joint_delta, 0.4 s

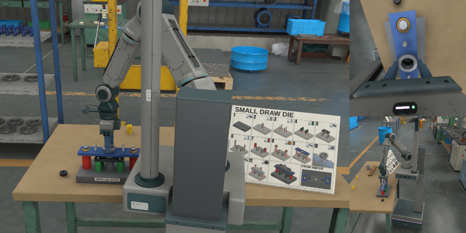R joints -49 36 16 120 -22 27 -15, 262 382 128, 0 0 -100, 99 12 0, 52. Torso joints 615. Base. Camera -1068 -55 809, 92 13 -37, 15 -99 3

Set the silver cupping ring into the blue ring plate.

R497505497499498496503490 B500500500
